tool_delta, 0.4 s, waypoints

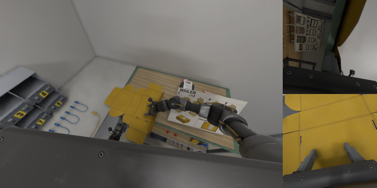R 50 760 346, -53 82 21, 37 0 93, 80. L -137 796 289, 38 -1 93, -1 -100 0, 0. Base. Head 7 56. Camera 788, 0 83 56, 100 0 0

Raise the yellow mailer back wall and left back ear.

R494500509500499500499 L502500512500500500500 E500499
